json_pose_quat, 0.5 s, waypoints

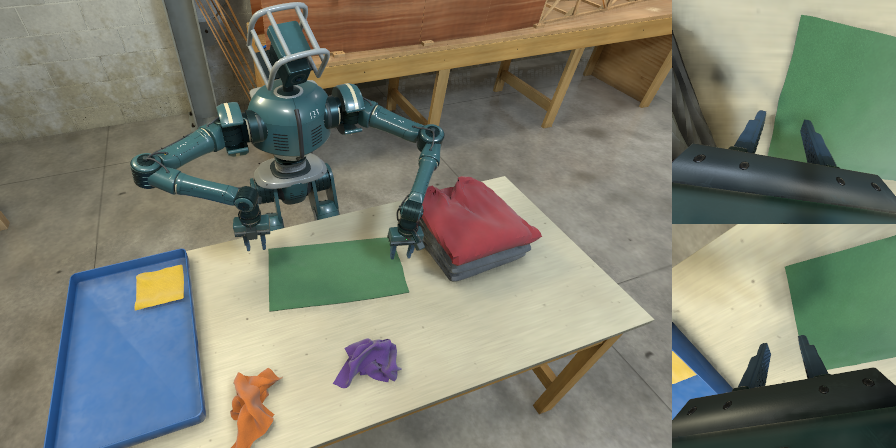R 367 -231 937, 0 0 -100, 22 98 0, 40. L 501 248 855, -1 -6 -100, -21 -98 6, 50. Base. Camera 1317 -288 1938, -67 24 -70, 34 94 0
{"right": {"position": [0.367, -0.231, 0.937], "rotation": [0.001, -0.109, -0.994, 0.000], "gripper": 0.040}, "left": {"position": [0.501, 0.248, 0.855], "rotation": [0.030, 0.994, -0.107, -0.004], "gripper": 0.050}, "base": [0.000, 0.000, 0.000]}

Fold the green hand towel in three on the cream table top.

{"right": {"position": [0.366, -0.231, 0.937]}, "left": {"position": [0.501, 0.248, 0.815], "rotation": [0.030, 0.994, -0.104, -0.003]}}
